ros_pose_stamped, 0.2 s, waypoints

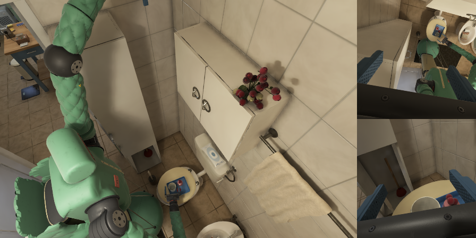R 442 -20 206, 35 92 -18, 94 -35 0, 108. L 615 423 1607, 0 0 -100, 0 -100 0, 110. Camera 352 -458 1990, 23 50 -83, 88 -47 -4
right_pose: {position: {x: 0.4420, y: -0.0196, z: 0.2064}, orientation: {x: -0.631, y: -0.437, z: -0.526, w: 0.365}}
right_gripper: {position: 0.1083}
left_pose: {position: {x: 0.6151, y: 0.4234, z: 1.6067}, orientation: {x: -1.000, y: 0.001, z: 0.000, w: 0.001}}
left_gripper: {position: 0.1100}

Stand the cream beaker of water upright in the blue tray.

right_pose: {position: {x: 0.4402, y: -0.0260, z: 0.2373}, orientation: {x: -0.628, y: -0.437, z: -0.527, w: 0.369}}
left_pose: {position: {x: 0.6158, y: 0.4234, z: 1.6065}, orientation: {x: -1.000, y: 0.001, z: 0.000, w: 0.000}}
